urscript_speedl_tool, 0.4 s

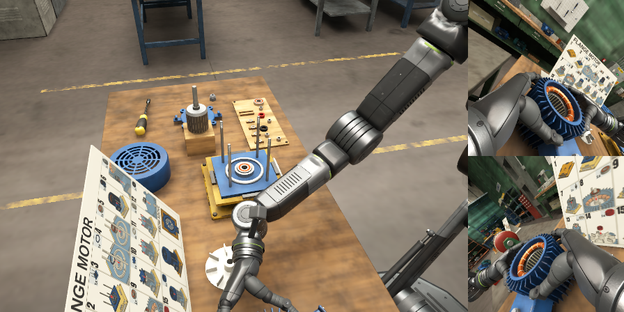R 40 607 256, 52 26 -81, -84 0 -54, 96, tips 15 -22 117, 21 118 117, 4 117 119, -12 114 118, -28 110 99. L 81 607 190, -53 26 80, 83 0 55, 96, tips 15 25 115, 21 -119 116, 4 -118 118, -13 -115 117, -28 -108 99. Base. Camera 702, -1 64 77, 100 1 0

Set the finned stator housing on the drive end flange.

speedl(in_tool([0.008, -0.001, 0.026, 0.00, 0.00, 0.00]), a=5) # right
rq_move(0) # right
set_thumb([0.000, 0.001, 0.002]) # right
set_index([0.000, -0.003, -0.001]) # right
set_middle([0.000, -0.003, 0.002]) # right
set_ring([0.000, 0.000, 0.000]) # right
set_little([0.000, 0.000, 0.000]) # right
speedl(in_tool([0.008, 0.001, 0.027, 0.00, 0.00, 0.00]), a=5) # left
rq_move(0) # left
set_thumb([0.000, 0.000, 0.000]) # left
set_index([0.000, 0.000, 0.000]) # left
set_middle([0.000, 0.000, 0.000]) # left
set_ring([0.000, 0.000, 0.000]) # left
set_little([0.000, 0.000, 0.000]) # left
set_base([0.000, 0.000, 0.000])
